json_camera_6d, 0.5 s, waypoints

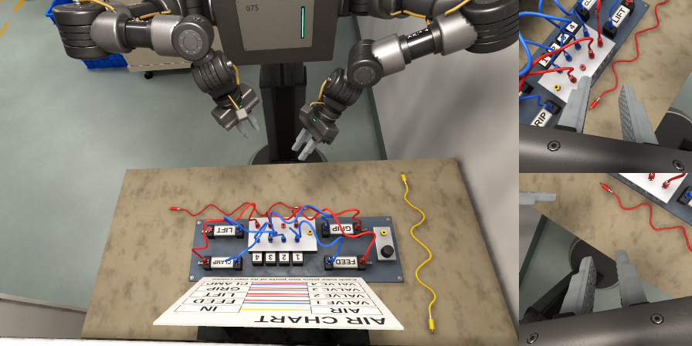R -23 -114 824, 38 51 77, -71 70 -11, 22. L 113 -61 854, -44 71 55, -37 -70 61, 30. Base. Camera 1048, -11 -49 -87
{"right": {"position": [-0.023, -0.114, 0.824], "rotation": [0.599, 0.501, -0.625, -0.705, 0.700, -0.114], "gripper": 0.022}, "left": {"position": [0.113, -0.061, 0.854], "rotation": [-0.818, -0.068, -0.571, -0.368, -0.700, 0.612], "gripper": 0.030}, "base": [0.000, 0.000, 0.000]}

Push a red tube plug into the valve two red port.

{"right": {"position": [0.008, -0.074, 0.865], "rotation": [0.115, 0.814, -0.569, -0.895, 0.334, 0.296], "gripper": 0.022}, "left": {"position": [0.136, -0.149, 0.769], "rotation": [-0.975, -0.062, -0.214, -0.081, -0.797, 0.599], "gripper": 0.030}, "base": [0.000, 0.000, 0.000]}
